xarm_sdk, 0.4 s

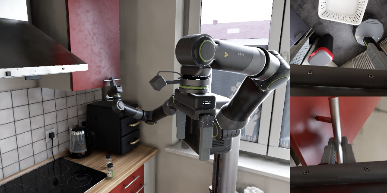R 464 -548 1536, 14 -50 85, -49 71 50, 12. L 395 561 1511, 0 0 -100, 0 -100 0, 110. Camera 616 997 1713, -24 -95 -19, -97 25 0
right.set_servo_cartesian([464.3, -547.6, 1536.3, 30.4, -8.6, 29.8])
right.set_gripper_position(91)
left.set_servo_cartesian([395.2, 561.5, 1510.7, -180.0, 0.1, 0.0])
left.set_gripper_position(850)

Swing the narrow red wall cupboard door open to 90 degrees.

right.set_servo_cartesian([436.3, -469.9, 1535.8, 30.2, -8.8, 13.5])
right.set_gripper_position(3)
left.set_servo_cartesian([395.0, 563.3, 1510.1, -180.1, 0.0, 0.0])
